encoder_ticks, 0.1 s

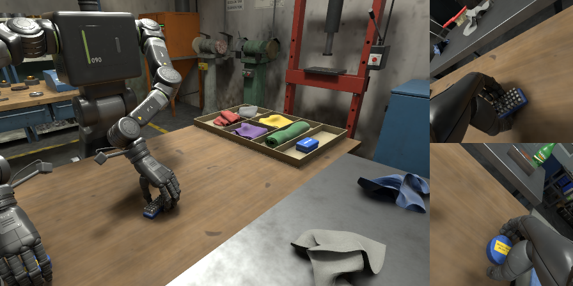R joints 55 63 -83 79 59 -28 28, 513 -423 817, 0 0 -100, 100 6 0, 72, tips 15 5 125, 21 92 126, 4 93 125, -13 93 122, -27 93 108. L joints 58 -16 -86 45 20 -74 90, 526 -127 817, 0 0 -100, -96 -30 0, 47, tips 15 -18 124, 21 -79 126, 4 -80 125, -12 -80 122, -27 -82 109. Torso joints 371. Base. Camera 1054 -419 1272, -64 64 -42, 71 70 -2
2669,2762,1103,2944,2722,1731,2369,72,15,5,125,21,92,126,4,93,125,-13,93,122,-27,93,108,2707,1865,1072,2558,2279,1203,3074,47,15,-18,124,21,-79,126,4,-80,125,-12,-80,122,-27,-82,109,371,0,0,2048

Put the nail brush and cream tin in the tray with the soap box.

2669,2761,1103,2944,2722,1731,2369,66,15,7,125,21,90,125,4,91,125,-13,93,122,-27,94,108,2707,1865,1072,2558,2279,1203,3074,40,15,-19,124,21,-78,126,4,-78,125,-12,-80,122,-27,-82,109,371,0,0,2048
